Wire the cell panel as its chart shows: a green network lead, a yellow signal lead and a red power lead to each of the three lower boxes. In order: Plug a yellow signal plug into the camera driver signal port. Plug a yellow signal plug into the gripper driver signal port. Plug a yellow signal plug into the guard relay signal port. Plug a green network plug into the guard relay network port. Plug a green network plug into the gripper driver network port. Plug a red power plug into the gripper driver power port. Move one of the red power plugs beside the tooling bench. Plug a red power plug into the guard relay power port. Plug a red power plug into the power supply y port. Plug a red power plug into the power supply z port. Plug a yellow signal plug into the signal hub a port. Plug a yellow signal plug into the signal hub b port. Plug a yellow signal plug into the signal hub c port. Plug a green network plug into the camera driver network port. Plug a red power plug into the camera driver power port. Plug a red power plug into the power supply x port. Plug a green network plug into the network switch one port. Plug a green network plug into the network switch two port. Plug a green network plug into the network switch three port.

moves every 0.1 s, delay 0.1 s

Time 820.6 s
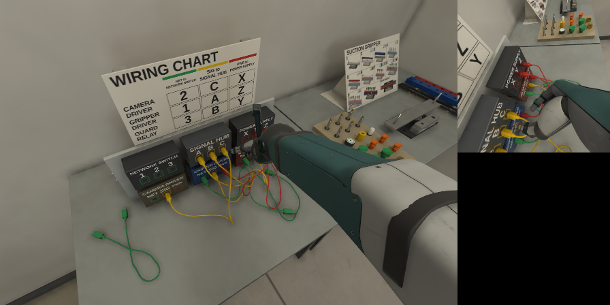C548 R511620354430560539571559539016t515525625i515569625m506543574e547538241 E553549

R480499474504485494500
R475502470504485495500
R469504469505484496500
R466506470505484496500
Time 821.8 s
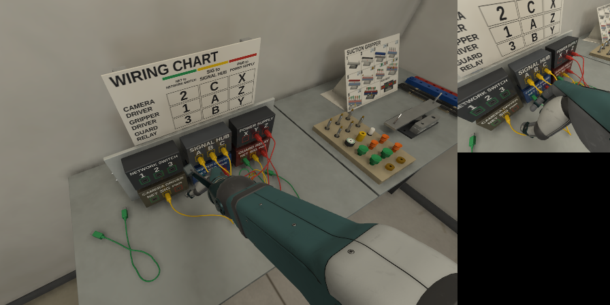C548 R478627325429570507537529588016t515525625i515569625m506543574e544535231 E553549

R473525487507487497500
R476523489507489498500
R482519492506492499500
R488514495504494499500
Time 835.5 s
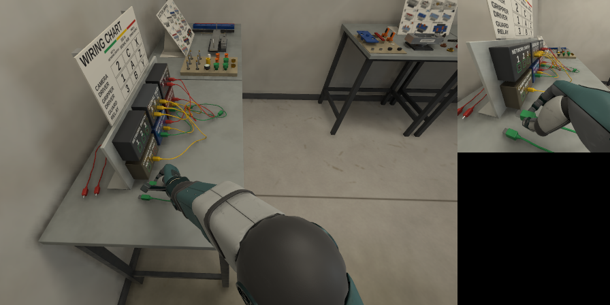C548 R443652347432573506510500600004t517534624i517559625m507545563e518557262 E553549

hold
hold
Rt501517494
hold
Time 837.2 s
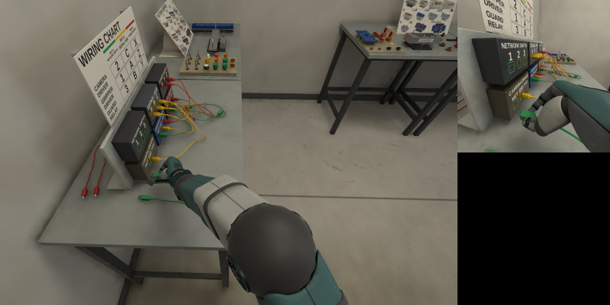C548 R442657361434574513509491599004t516534624i517559625m507545563e515567270 E553549

R500509523502501499500
R499510522
R494508516
R488505510498500500500t502517494
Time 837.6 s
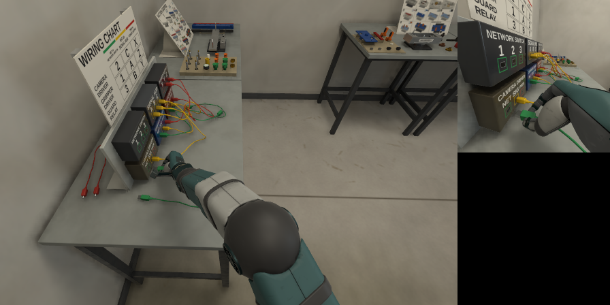C548 R442661370435575515509488599004t516534624i517559625m507545563e514574275 E553549

R487502504497500500500
R490500502497500500500
R495499500
hold
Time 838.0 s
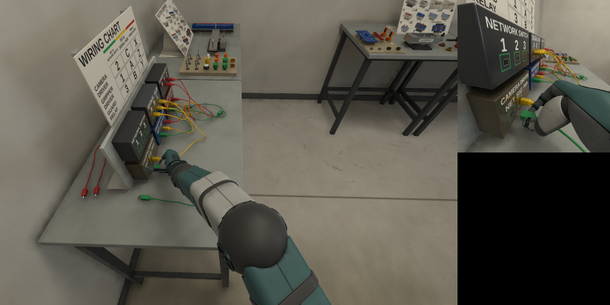C548 R437663373435575512509492599004t516534624i517559625m507545563e512579277 E553549

hold
hold
R500499500500501501500
R498499499499501502500
R498499498498502502500
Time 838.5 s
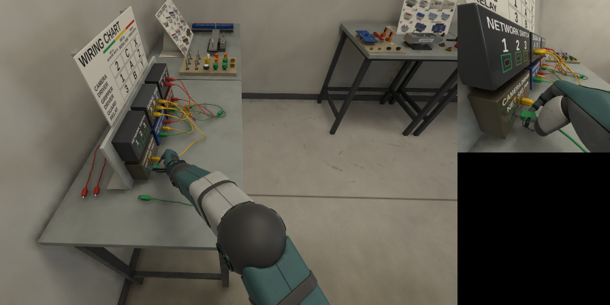C548 R437663373435575512510492599004t516534624i517559625m507545563e512579277 E553549

R498500498497502502500
R497500499497502502500
R497500499
R498500499499500500500
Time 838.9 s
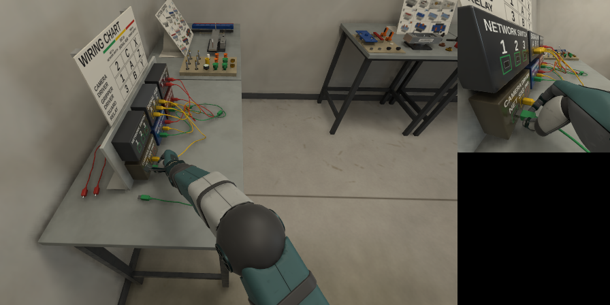C548 R435663372433573511512496599004t516534624i517559625m507545563e511579277 E553549

hold
R500500500
hold
hold
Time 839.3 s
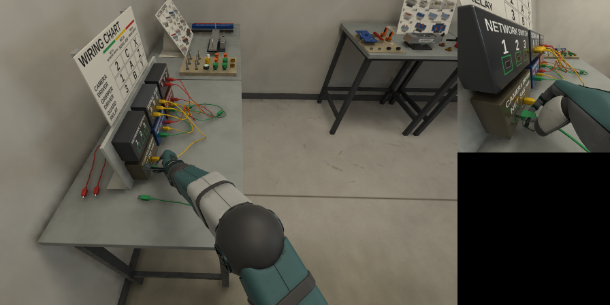C548 R435663372433573510512497599004t516534624i517559625m507545563e511579277 E553549

hold
hold
R499500500
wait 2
R499499499
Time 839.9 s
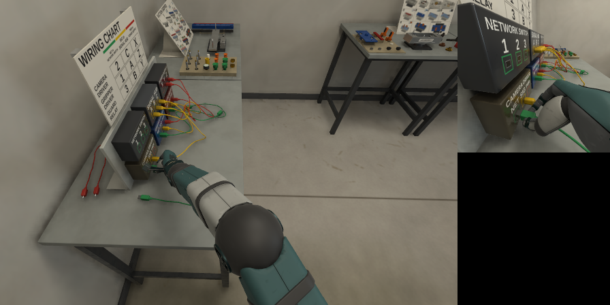C548 R435663372433573510512497599004t516534624i517559625m507545563e511580277 E553549

R498499499
R497499499
R497499500t504521492i503480492
R500499500t504525490i504476489
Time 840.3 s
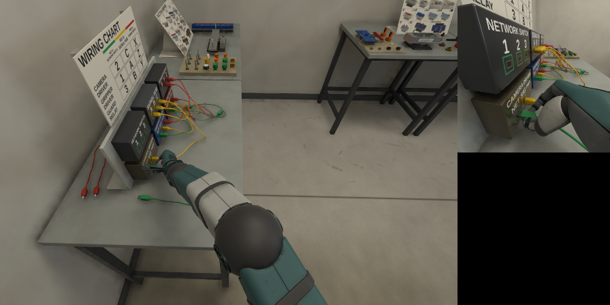C548 R434663372433573510512497599003t516534624i516559625m507545563e511580277 E553549

hold
R501500499
hold
hold
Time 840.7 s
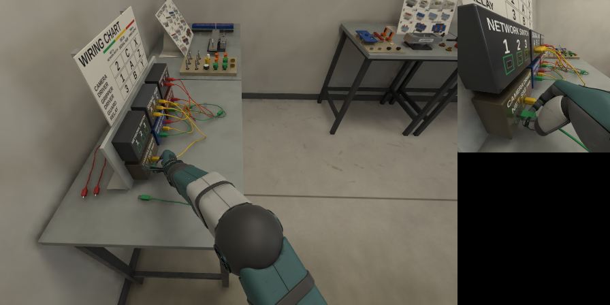C548 R434663372433573510512497599003t516534624i516559625m507545562e511580277 E553549

R500499500
Rt502517494i503484494
R499499500
R498499500
